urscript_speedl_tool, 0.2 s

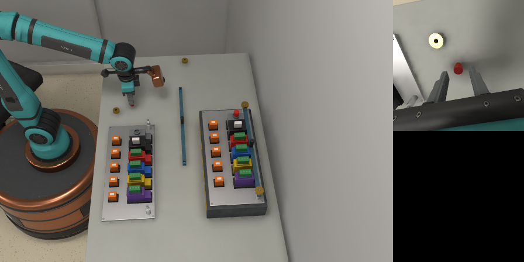R -265 1289 1117, 0 100 0, -13 0 99, 40. Camera 1338, 0 81 59, 100 0 0

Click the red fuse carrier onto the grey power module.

speedl(in_tool([0.001, 0.002, 0.063, 0.00, 0.00, 0.00]), a=5)
rq_move(163)
